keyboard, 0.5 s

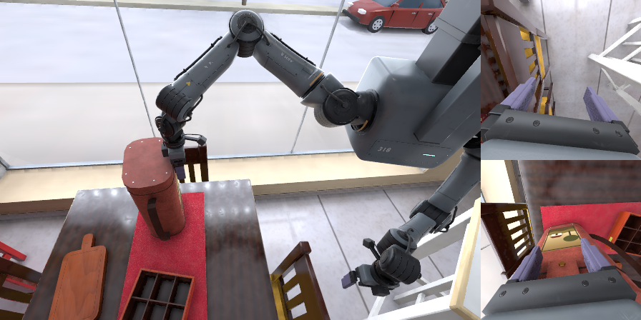R -179 626 525, 0 100 -1, 27 -1 -96, 75. L 446 776 181, 0 100 0, 99 0 -11, 94. Base. Camera 1700, 5 74 68, 100 -7 0

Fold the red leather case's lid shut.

R> d39 r95 w11
